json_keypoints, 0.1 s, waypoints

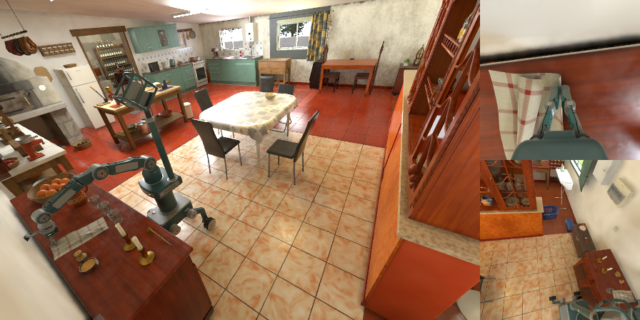R 754 64 26, 23 -1 -97, -3 -100 0, 2. Base. Camera 614 1484 1000, -64 -53 -56, -58 81 -10
{"arm": {"points": [726.1, 65.3, 142.6, 754.5, 75.2, 25.9, 753.8, 53.3, 26.0]}, "base": [0.0, 0.0, 0.000]}

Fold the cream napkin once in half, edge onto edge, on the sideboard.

{"arm": {"points": [726.9, 65.6, 142.9, 754.6, 74.3, 26.0, 754.0, 54.3, 26.1]}}
